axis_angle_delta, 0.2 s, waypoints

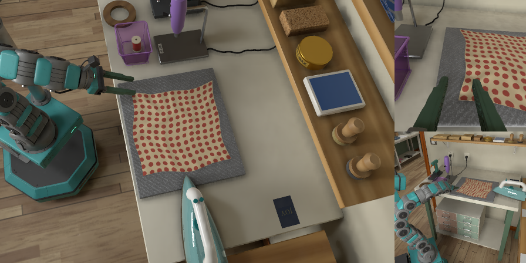R 438 216 963, 65 57 -50, 66 -75 0, 39. Camera 823 -215 1976, -11 37 -92, 86 51 10

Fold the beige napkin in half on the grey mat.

position: 0.4 -0.3 -1.1; rotation: 0.94 0.05 -0.33 0.1; gripper: 2.3
